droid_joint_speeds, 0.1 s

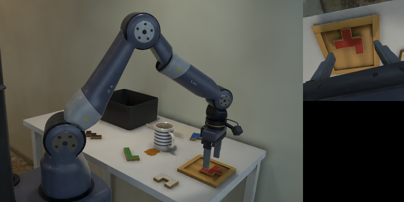R joints 33 40 82 0 58 49, 462 -266 59, 0 0 -100, -99 -14 0, 86. Torso joints 531. Base. Camera -377 -680 534, 74 61 -29, 65 -76 5

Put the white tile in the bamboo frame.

[0.03, -0.19, 0.31, 0.01, -0.14, -0.62, 0.22, 0.000, 0.000, 0.000, 0.00]
